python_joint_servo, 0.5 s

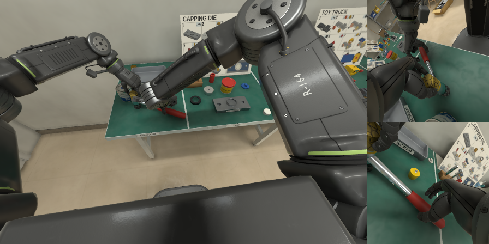R joints 113 1 -126 102 73 -71 128, 496 18 45, 0 0 -100, 92 -40 0, 45, tips 12 11 104, 20 69 106, 5 69 105, -8 33 55, -18 33 50. L joints 97 36 -104 74 127 -75 -79, 549 155 94, 5 13 -99, 34 93 14, 19, tips 12 -17 105, 13 -58 105, 5 -38 53, -9 -36 47, -18 -35 43. Torso joints 581. Base. Camera 123 -8 488, 54 -7 -84, -13 -99 0
right.servo_j([1.965, 0.016, -2.203, 1.782, 1.268, -1.245, 2.241])
right.gripper.move(0.045)
right.move_thumb(0.012, 0.011, 0.104)
right.move_index(0.020, 0.069, 0.106)
right.move_middle(0.005, 0.069, 0.105)
right.move_ring(-0.008, 0.033, 0.055)
right.move_little(-0.018, 0.033, 0.050)
left.servo_j([1.697, 0.628, -1.809, 1.291, 2.216, -1.316, -1.380])
left.gripper.move(0.019)
left.move_thumb(0.012, -0.017, 0.105)
left.move_index(0.013, -0.058, 0.105)
left.move_middle(0.005, -0.038, 0.053)
left.move_ring(-0.009, -0.036, 0.047)
left.move_little(-0.018, -0.035, 0.043)
torso.move(0.581)
base.move(0.000, 0.000, 0.000)

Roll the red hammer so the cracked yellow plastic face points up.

right.servo_j([1.943, 0.007, -2.213, 1.772, 1.248, -1.241, 2.255])
right.gripper.move(0.047)
right.move_thumb(0.012, 0.010, 0.104)
right.move_middle(0.005, 0.068, 0.105)
left.servo_j([1.696, 0.628, -1.809, 1.290, 2.216, -1.314, -1.381])
left.gripper.move(0.004)
left.move_thumb(0.015, -0.030, 0.102)
left.move_index(0.014, -0.045, 0.102)
